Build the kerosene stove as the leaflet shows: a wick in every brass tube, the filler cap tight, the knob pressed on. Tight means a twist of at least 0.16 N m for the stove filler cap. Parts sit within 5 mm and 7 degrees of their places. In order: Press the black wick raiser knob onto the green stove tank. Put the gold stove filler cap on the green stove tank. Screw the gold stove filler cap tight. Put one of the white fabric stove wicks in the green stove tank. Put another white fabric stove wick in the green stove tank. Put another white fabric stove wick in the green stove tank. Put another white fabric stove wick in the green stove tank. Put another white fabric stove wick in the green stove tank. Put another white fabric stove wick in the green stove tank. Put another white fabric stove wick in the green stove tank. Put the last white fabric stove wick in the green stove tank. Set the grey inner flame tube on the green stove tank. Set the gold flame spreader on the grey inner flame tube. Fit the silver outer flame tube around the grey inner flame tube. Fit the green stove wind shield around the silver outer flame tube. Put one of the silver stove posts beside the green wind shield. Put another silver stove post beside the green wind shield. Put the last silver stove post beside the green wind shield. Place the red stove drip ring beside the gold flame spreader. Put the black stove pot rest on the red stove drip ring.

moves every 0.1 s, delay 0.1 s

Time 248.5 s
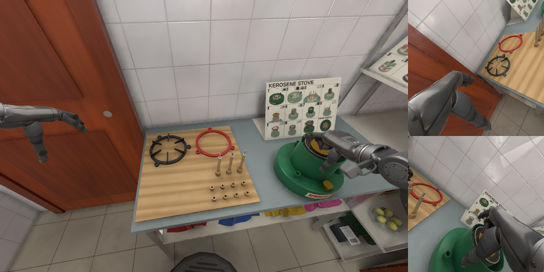C545 R592604337496594535481465592071t516488623i515605624m506543575r490540566l479539560e617609235 L403581327500600501466501406096t515512623i521394624m504394625r487393622l472396602e368584252 E505545

hold
hold
hold
hold
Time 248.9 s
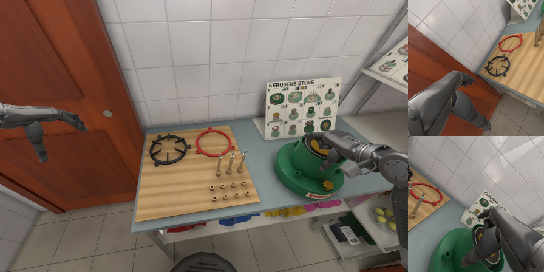C545 R592604337497594535481465592071t516488623i515605623m506543575r490540566l479539560e609616239 L403581326500600501466500406096t515512623i521394624m504394625r487393622l472396602e368583252 E505545

R500499501t500503501i500499501
R497491501t500511501i500487502
R492484503t500516501i500482502
R480484506497500500500
R468493510494500500500t499511500i499490500
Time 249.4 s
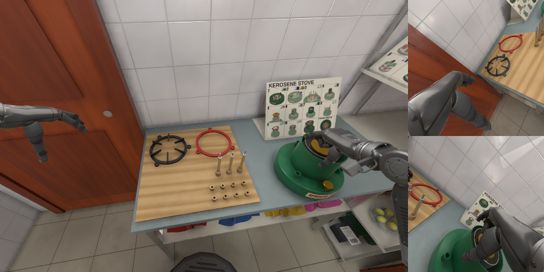C545 R590601338497594535481465592055t516499625i515593626m506543575r490540566l479539560e610615241 L403581327500600501466501406096t515512623i521394624m504394625r487393622l472396602e368583252 E505545

R453503514491499499500t499512500i499489500e490497543
R440509518489499499500t500514500i500489500e479500552
R432511520488499499500t500511500i500489500e470501558
R429512521488499499500t500509500i500488500e462500559
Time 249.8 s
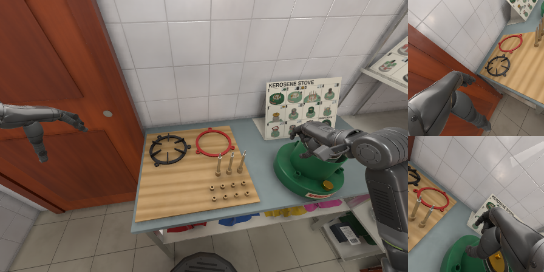C545 R578601341497596527481473594035t515511625i515581626m506543575r490540566l479539560e607613256 L403581327500600501466501406096t515512623i521394624m504394625r487393622l472396602e368583252 E505545

R431512520488499499500t500509500i500488500
R437512518489499499500t500509500i500493500
R451515513492499499500t501504499i501493498m500500499l500500499
R466519509494499500500t501517495i503481494m500500497r500500498l500500498
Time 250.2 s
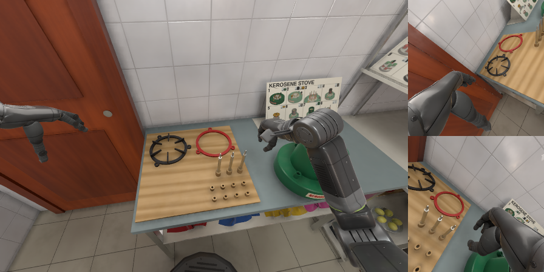C545 R549606348499600509479491597014t515525625i515566626m506543575r490540566l479539560e593613277 L403581326500600500466500406096t515512623i521394624m504394625r487393622l472396602e368583252 E505545

R483522504t500502500i499500500m499500500r500499500l501500500
R493522501t501507498i501494498m500500499r500500499l501500499
R500516499t499494502i498510502m500500502r500500501l500500501
Ri499507502
